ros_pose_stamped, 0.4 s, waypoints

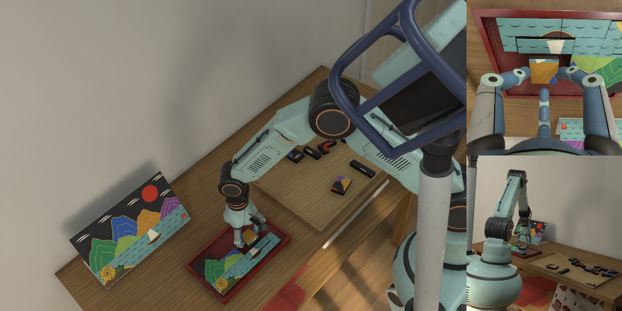R 420 298 53, 0 0 -100, 48 88 0, 43, tips 0 -33 146, 27 16 146, -22 12 146. Base. Camera -226 748 1221, 56 -40 -73, -69 -71 -13
pose: {position: {x: 0.4203, y: 0.2976, z: 0.0527}, orientation: {x: 0.247, y: 0.969, z: 0.000, w: 0.001}}
gripper: {position: 0.0434}
thumb: {thumb_x: 0.0000, thumb_y: -0.0327, thumb_z: 0.1463}
index: {index_x: 0.0271, index_y: 0.0160, index_z: 0.1464}
middle: {middle_x: -0.0217, middle_y: 0.0125, middle_z: 0.1456}
base: {forward: 0.0000, left: 0.0000, turn_left: 0.000}

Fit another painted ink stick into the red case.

pose: {position: {x: 0.4214, y: 0.2979, z: 0.0477}, orientation: {x: 0.256, y: 0.967, z: 0.001, w: -0.008}}
gripper: {position: 0.0282}
thumb: {thumb_x: 0.0000, thumb_y: -0.0296, thumb_z: 0.1455}
index: {index_x: 0.0245, index_y: 0.0118, index_z: 0.1454}
middle: {middle_x: -0.0214, middle_y: 0.0123, middle_z: 0.1455}
base: {forward: -0.0001, left: -0.0002, turn_left: 0.000}
